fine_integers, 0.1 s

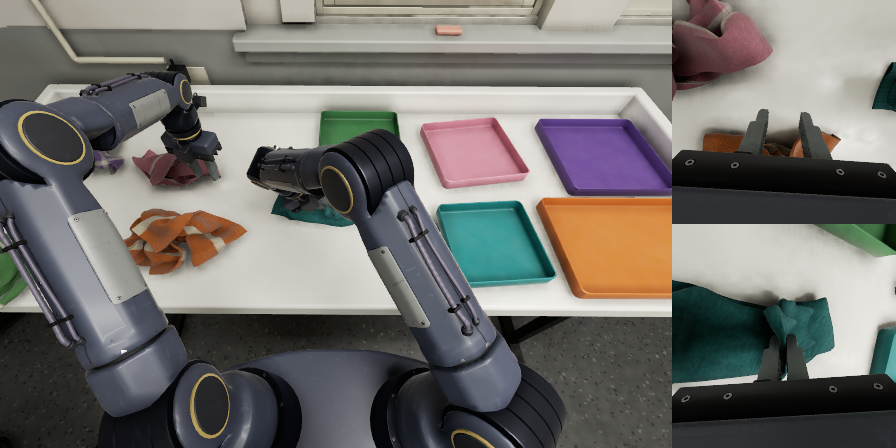R 538 21 29, 20 -53 -82, 16 -81 56, 6. L 583 322 101, 0 0 -100, -24 -97 0, 34. Base. Head 0 56. Camera 45 2 682, 56 0 -83, 0 -100 0
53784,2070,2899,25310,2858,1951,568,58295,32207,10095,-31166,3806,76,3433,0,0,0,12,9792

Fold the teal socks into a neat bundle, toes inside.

53672,2276,2415,25269,2745,2068,435,58300,32169,10093,-31145,3806,53,3433,2,-21,-2,-3,9785
